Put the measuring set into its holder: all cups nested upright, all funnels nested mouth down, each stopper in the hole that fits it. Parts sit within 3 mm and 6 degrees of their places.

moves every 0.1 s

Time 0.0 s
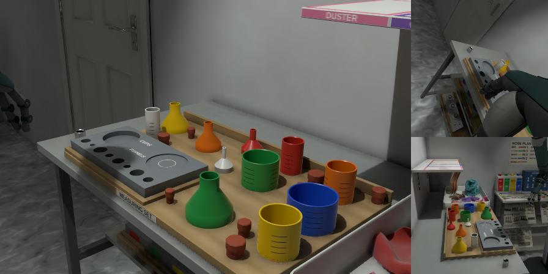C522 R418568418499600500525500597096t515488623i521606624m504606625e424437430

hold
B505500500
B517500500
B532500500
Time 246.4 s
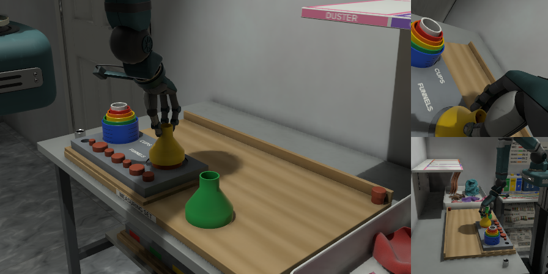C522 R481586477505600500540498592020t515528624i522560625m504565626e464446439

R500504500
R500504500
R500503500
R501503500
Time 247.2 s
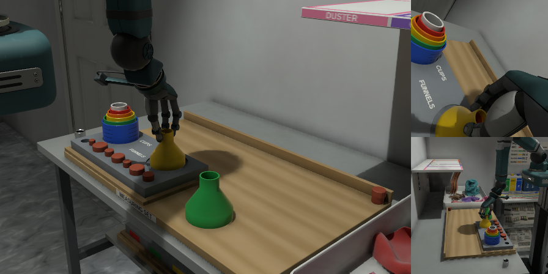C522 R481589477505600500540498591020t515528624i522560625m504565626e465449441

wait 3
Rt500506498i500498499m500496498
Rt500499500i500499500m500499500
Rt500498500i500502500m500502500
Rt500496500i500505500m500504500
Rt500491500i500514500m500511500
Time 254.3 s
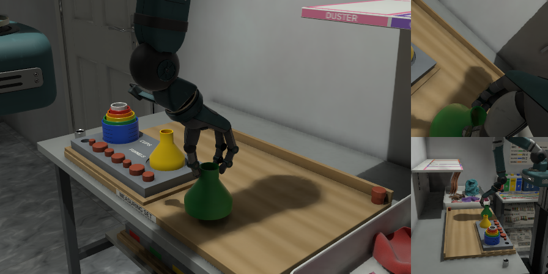C522 R505588432500600500581500559030t515523624i521566625m504569625e490447417

R497477513500496500500
R497477517500495500500
R496478520500495500500
R496479521500495500500
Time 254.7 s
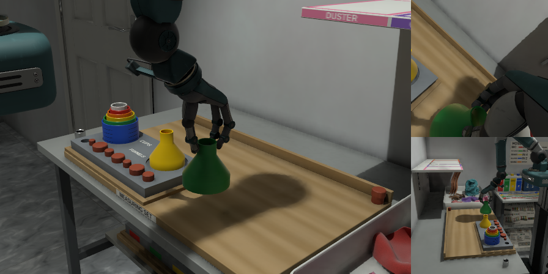C522 R504578439500600500577500564030t515523624i521566625m504569625e482437416

R496479521500495500500
R495479521500495500500
R493481522500494500500
R492484524500493500500
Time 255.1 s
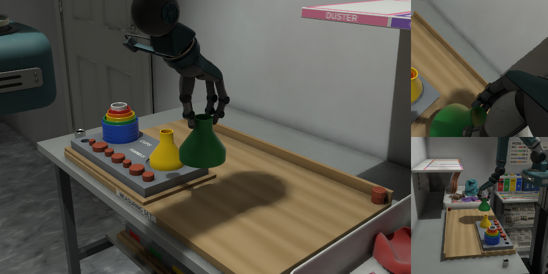C522 R502569448500600500571500570030t515523624i521566625m504569625e473429415

R490487525500493500500
R487491525500493500500
R484495525500492500500
R482498525500492500500
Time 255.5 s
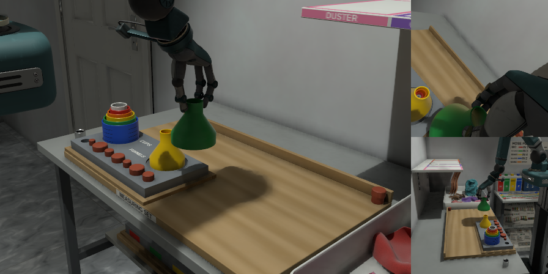C522 R497565458500600499563500578030t515523624i521566625m504569625e466427417

R481499525501492500500
R479499524501492500500
R479500524500492500500
R479500524500493501500
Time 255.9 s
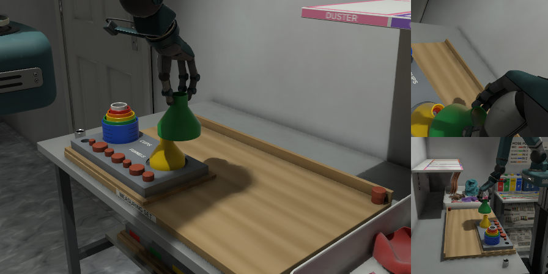C522 R489565467501600500554500584030t515523624i521566625m504569625e462427421

R481501524500493500500
R485509519500494500500
R490518513
R494524506501499500500
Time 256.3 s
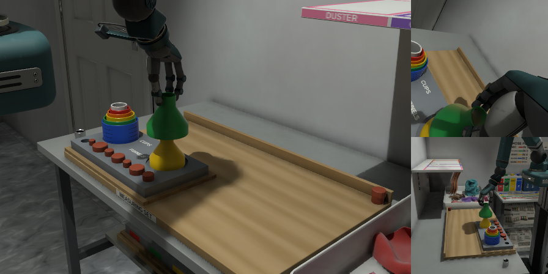C522 R482569477500600499546501589030t515523624i521566625m504569625e460431428

R497525501
R498521500
R498517500500500500500
R499513500
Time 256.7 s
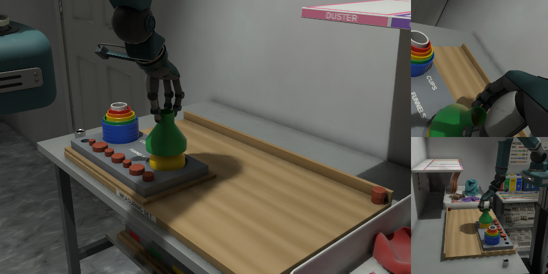C522 R481578477500600500545500589030t515523624i521566625m504569625e463439434

R500509500
R500504500t501509499i499494499
hold
hold
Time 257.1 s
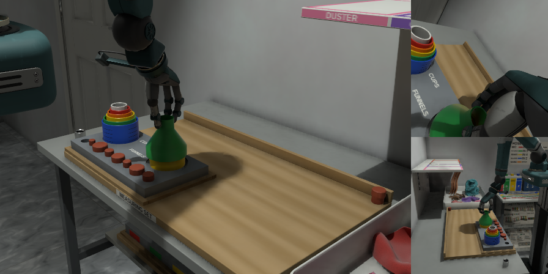C522 R481581477500600500545500589030t515522624i521566625m504569625e463441436

hold
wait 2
R501501499
R500502500
R500502500
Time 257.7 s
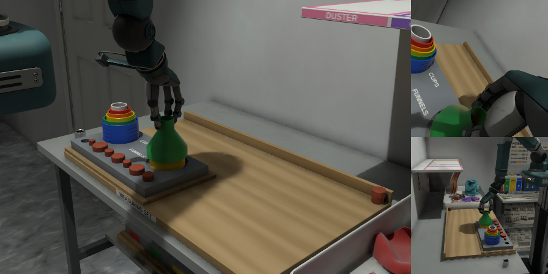C522 R481581477500600500546500589030t515522625i521566625m504569625e463441436

R500503500
R500505499
R500505500
R501504500
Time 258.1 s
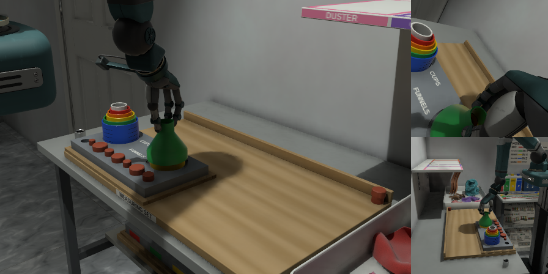C522 R481583477500600500545500589030t515522625i521566625m504569625e464443437

R501503500
R500503499
R500504499
R500504500
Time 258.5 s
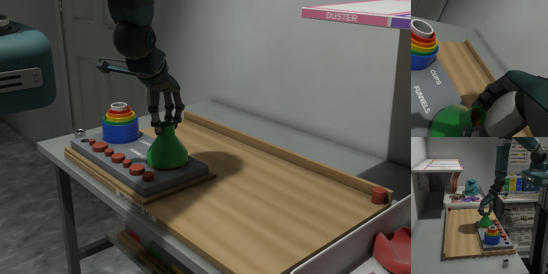C522 R481584477500600500546500589030t515522625i521566625m504569625e465444438

R500504500
R499503499
R500503499
hold
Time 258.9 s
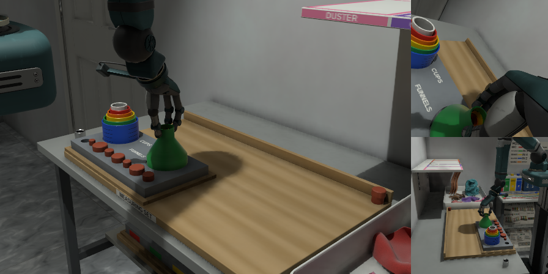C522 R481586477500600500546500589030t515522625i521566625m504569625e465446439

R501502500
hold
hold
hold
R500500501
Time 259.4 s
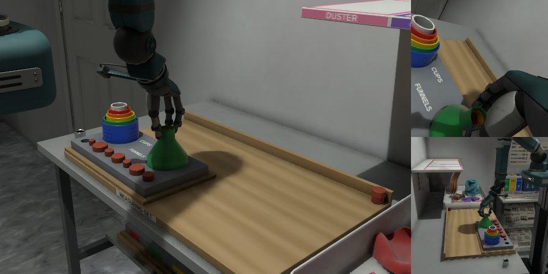C522 R482587477500600500546500589030t515522625i521566625m504569625e465446439

hold
hold
R499500500
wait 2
R500501500t500507499i500496499m500497499
Rt500502500i500499500m500499500
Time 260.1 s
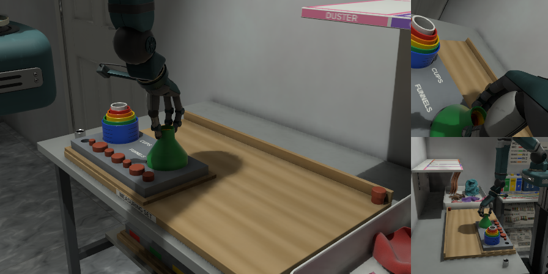C522 R481587477500600500545500589030t515522625i521566625m504569625e465447439

Rt500499500i500501500m500501500
Rt500497500i500503500m500503500
Rt500495500i500505500m500505500
Rt500493500i500511500m500508500
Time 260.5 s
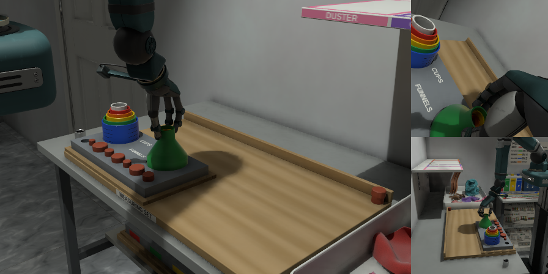C522 R481587477500600500545500589036t515519625i521569626m504572625e465447439

Rt500496500i500509500m500506500
Rt500499500i500505500m500503500
hold
hold
R500499500
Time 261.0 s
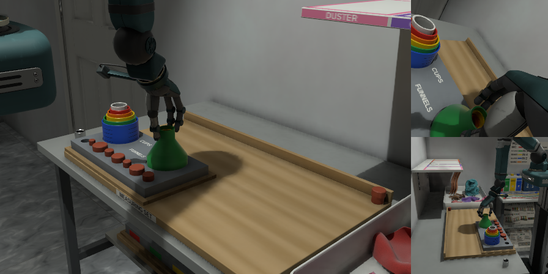C522 R481587477500600500545500589047t515516625i521577626m504577625e465447439

R500497500
R499494500
R499491500
R500489500
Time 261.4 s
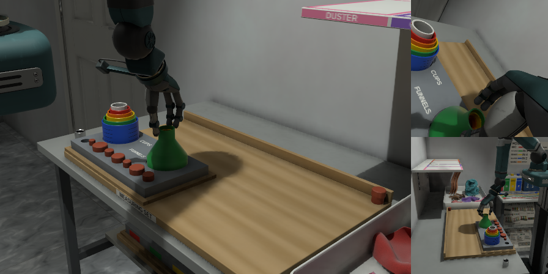C522 R481584477500600500545500589047t515516625i521577626m504577625e464444438

R500489500
R500489499
R500491499
R500494500
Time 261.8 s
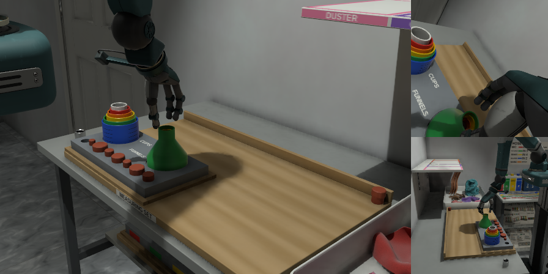C522 R481580477500600500545500589047t515516625i521577626m504577625e463440435

R500497500
hold
hold
R505500499500501500500t500502500i500499500
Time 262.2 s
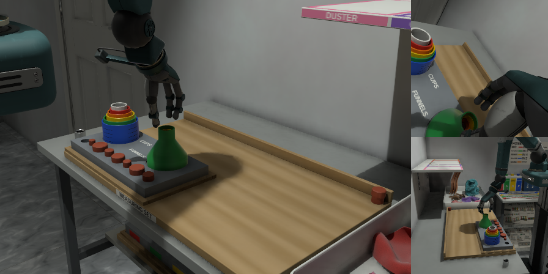C522 R481579477500600500546500589047t515516625i521577626m504577625e463440435

R510501497500502500500t501506499i500496499m500499500
R516501495500504500500t500503500i500497500m500497500
R521501494500505500500t500505500i500497500m500498500
R526501492500506500500t499500500i500499500m500498500
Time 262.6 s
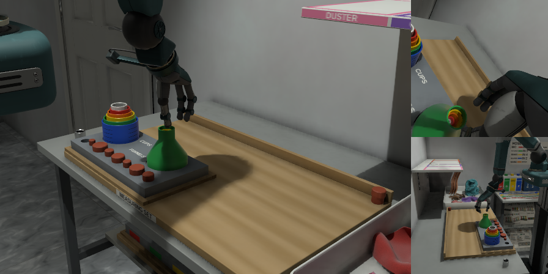C522 R489580475500600500551500586039t515521625i521574625m504575625e466440433

R529501490500507500500t500499500
R531501489501508499500
R532502488502508499500
R532503488502508498500
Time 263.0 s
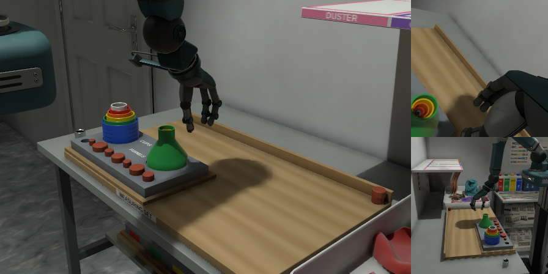C522 R502580471501600502561498579040t515520624i521573625m504574625e473442430

R533503488502507498500
R533504487503507497500
R532505486503507496500
R532505487504507496500
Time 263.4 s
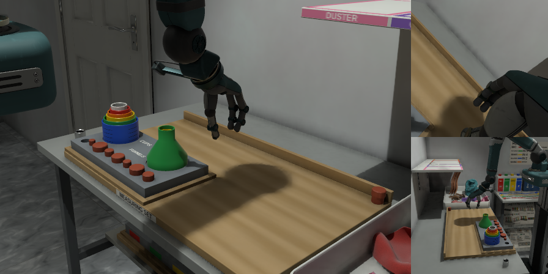C522 R514582467505600505568493573040t515520624i521573625m504574625e481445427

R532504488504507495500
R531504488504507495500
R531504488504506495500
R531505488504506495500
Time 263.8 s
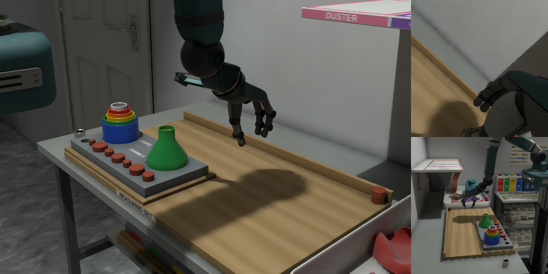C522 R530584462513599511575483564040t515520624i521573625m504574625e488450424

R532505488504506494500
R532505487504506494500
R532504487504506494500
R531504488504506494500
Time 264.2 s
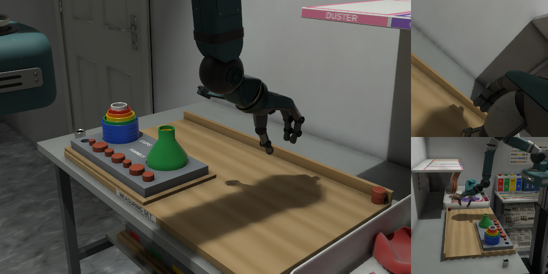C522 R542586458521597515578474557040t515520624i521573625m504574625e495456420

R530503489504506495500
R530503490503505495500
R529505490503505495500
R530505489502505496500
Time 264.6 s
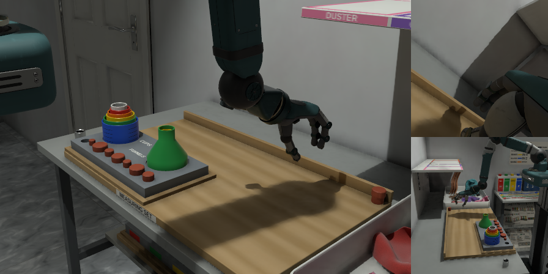C522 R557588453530594518580465548040t515520624i521573625m504574625e500462417

R531505488502505497500
R532504488501505497500
R532503489501504498500
R531503489500504498500
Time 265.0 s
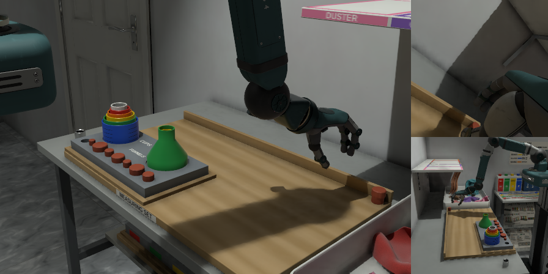C522 R569589450534592518582462542040t515520624i521573625m504574625e504468413

R531504489500504499500
R530508489500504500500
R529512490500504500500
R524517494
